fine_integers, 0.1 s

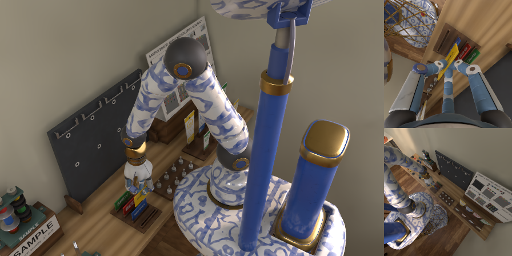R 337 116 146, 1 0 -100, 100 -4 1, 0, tips 0 -10 146, 5 5 145, -6 5 144. Base. Camera -204 691 1088, 39 -65 -65, -86 -51 0
33655,11647,14633,22619,21779,130,21,0,-979,14617,519,469,14541,-580,479,14439,0,0,0

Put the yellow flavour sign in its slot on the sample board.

35159,10964,18660,22627,21761,-13,454,0,642,13700,-1162,-659,13249,991,-552,13339,-1,3,0
